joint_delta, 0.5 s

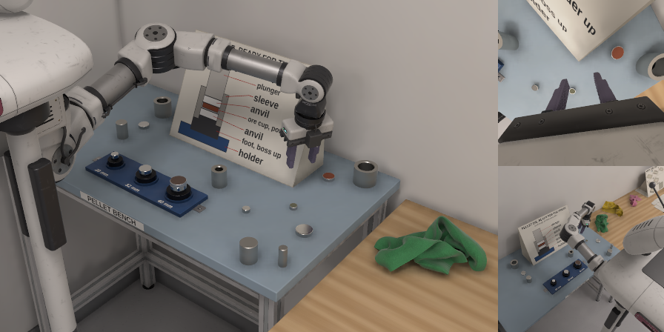R joints -9 107 101 84 81 90 45, 753 -272 98, 10 18 -98, 88 -47 0, 47. Torso joints 631. Base. Camera -449 -1058 992, 66 52 -54, 62 -79 0

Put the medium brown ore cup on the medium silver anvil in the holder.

R625443540204525516622500
